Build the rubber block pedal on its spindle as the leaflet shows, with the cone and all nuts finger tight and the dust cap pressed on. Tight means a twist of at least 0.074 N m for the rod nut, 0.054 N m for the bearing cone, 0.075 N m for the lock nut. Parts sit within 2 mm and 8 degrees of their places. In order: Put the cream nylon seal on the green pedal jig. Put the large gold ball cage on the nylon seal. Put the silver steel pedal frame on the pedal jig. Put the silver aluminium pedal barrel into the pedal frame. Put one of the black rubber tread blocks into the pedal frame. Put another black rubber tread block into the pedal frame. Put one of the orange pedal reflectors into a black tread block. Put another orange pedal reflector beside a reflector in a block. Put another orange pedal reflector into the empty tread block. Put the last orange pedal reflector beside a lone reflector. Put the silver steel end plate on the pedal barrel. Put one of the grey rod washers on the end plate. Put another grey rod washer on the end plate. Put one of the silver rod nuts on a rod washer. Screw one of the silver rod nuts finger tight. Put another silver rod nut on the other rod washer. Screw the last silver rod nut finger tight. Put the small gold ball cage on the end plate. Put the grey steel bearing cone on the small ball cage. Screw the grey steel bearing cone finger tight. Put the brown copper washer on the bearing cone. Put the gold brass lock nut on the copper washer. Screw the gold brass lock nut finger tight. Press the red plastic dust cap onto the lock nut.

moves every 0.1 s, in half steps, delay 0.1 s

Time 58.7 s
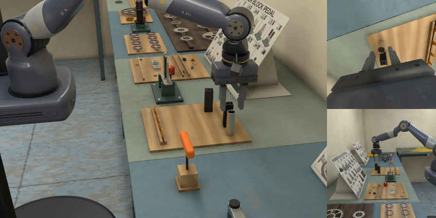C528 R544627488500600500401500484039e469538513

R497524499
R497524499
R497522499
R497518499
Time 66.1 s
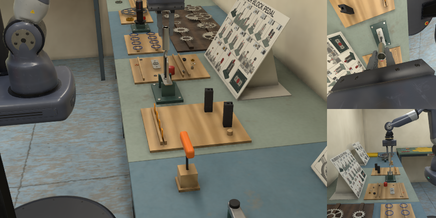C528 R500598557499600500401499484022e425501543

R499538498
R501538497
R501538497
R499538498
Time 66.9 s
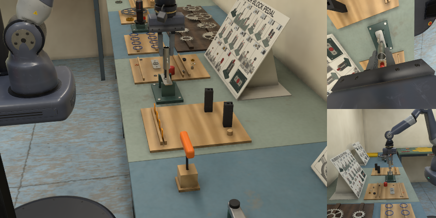C528 R500614557500600500401499484022e433505544

R498516497
R497510499
hold
R500500500
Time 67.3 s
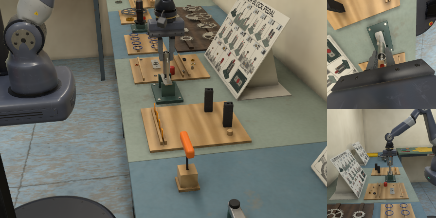C528 R500617557499600500401499484022e436506544

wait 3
R497500499
R497502499
R498504501
R498504501
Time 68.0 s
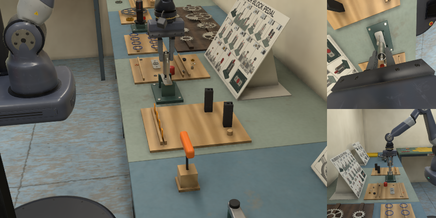C528 R500618557500600500401500484022e436506545

R498506501
R497506499
R496506498
R496504498
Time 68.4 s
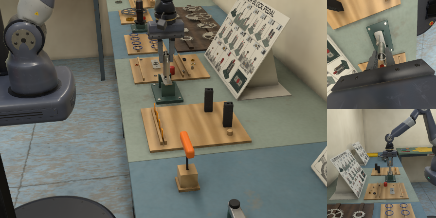C528 R500619557500600500401500484022e436506545

R499504498
hold
hold
R499500498
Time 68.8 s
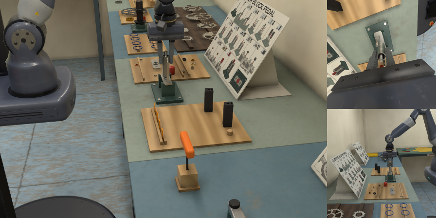C528 R500620557500600500401500484022e437506545

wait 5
R500500500
hold
R500500500
R500502500
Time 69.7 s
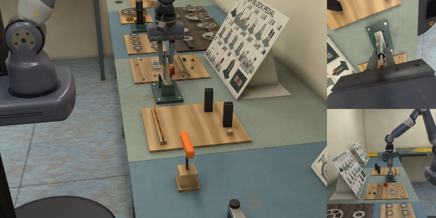C528 R500621557500600500401500484022e437506545

R499504498
R499504498
R497504499
R497504499
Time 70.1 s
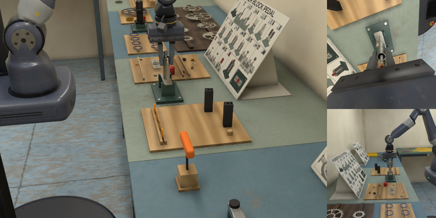C528 R500622557500600500401500484022e438507545

R499502498
R499502498
hold
hold
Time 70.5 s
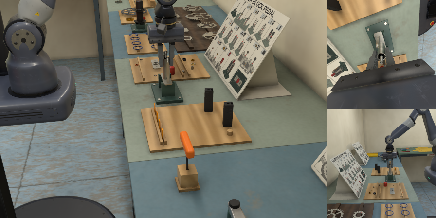C528 R500622557500600500401500484022e438507545

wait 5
R500500500502500499515
R500500500502500499512
R499498498
hold
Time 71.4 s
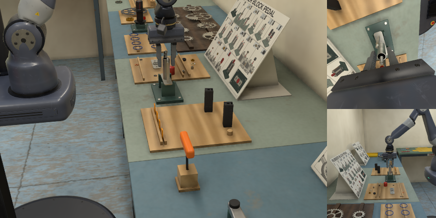C528 R500623558500600500401500484033e438507545

hold
hold
R499490498
R499478498
R499466498
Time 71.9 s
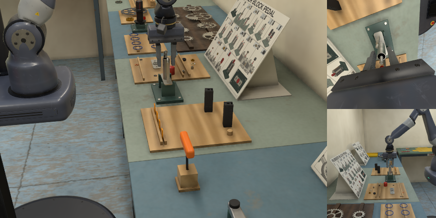C528 R500622557500600500401500484034e438507545

R497460499
R497456499
R500456500
R500460500
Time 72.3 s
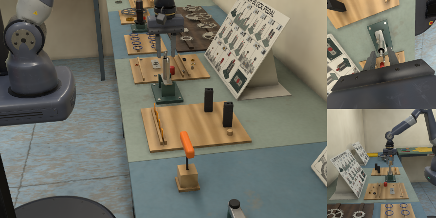C528 R500613557500600500401500484034e433504544

R499468498
R501478497
R501486497
R499492498
